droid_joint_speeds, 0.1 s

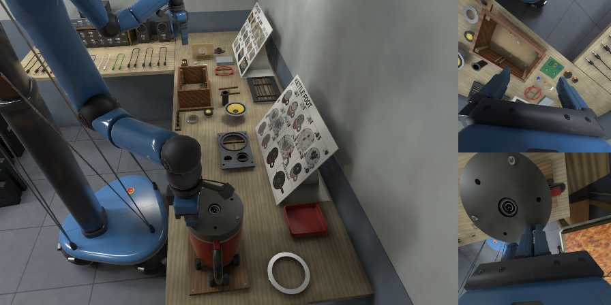R joints 63 19 88 0 -107 139, 289 -631 232, 0 0 -100, -37 -93 0, 8. L joints 12 18 97 0 -114 -3, 520 309 270, 0 0 -100, -16 99 0, 94. Torso joints 827. Base. Camera 229 -1019 841, 27 66 -70, 93 -38 0

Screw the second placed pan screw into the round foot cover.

[0.00, -0.01, 0.01, 0.00, 0.00, 0.44, 1.00, 0.00, 0.00, 0.01, 0.00, 0.00, 0.00, 0.00, 0.000, 0.000, 0.000, 0.00]
